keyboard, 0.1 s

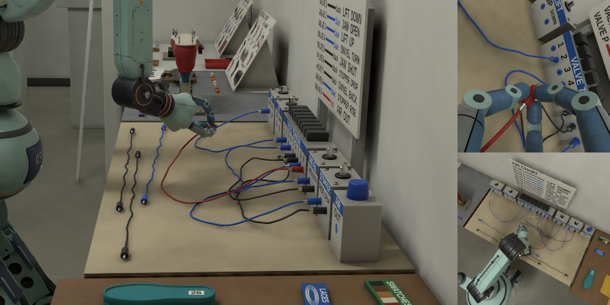R -40 449 1804, 64 43 63, 77 -39 -51, 10, tips 0 -14 146, 8 5 144, -13 9 146. Base. Camera 1344, 1 28 96, 100 -2 0

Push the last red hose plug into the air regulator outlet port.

> d2 r4 s11 i1 e4 l1 x10
